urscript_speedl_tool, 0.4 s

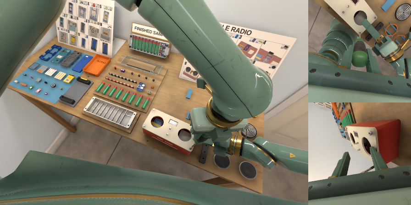R 155 534 187, -81 42 41, 37 91 -20, 49. L 139 399 141, -1 100 0, 100 1 7, 29. Base. Camera 638, 0 85 53, 100 0 0

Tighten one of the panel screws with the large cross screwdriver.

speedl(in_tool([0.000, 0.000, 0.000, 0.00, 0.00, 0.00]), a=5) # right
rq_move(138) # right
speedl(in_tool([-0.001, -0.001, 0.014, -0.01, 0.00, 1.26]), a=5) # left
rq_move(210) # left
set_base([0.000, 0.000, 0.000])
